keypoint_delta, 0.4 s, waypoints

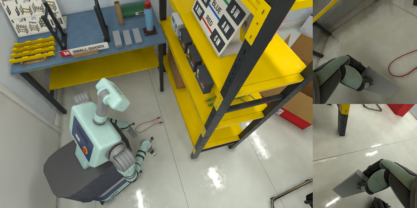R -104 1585 437, -13 93 33, 62 33 -71, 8, tips 13 29 104, 18 49 105, 4 50 105. L -345 1624 682, 25 96 -11, 57 -24 -78, 9, tips 13 -27 104, 17 -48 105, 3 -48 105. Base. Camera 1829, -4 86 50, 100 5 0

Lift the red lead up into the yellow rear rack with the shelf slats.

R491532497489499496478495508t503519493i499488494m500495498 L540498495492494475502494460t501481493i499512495m501506498 B500500500
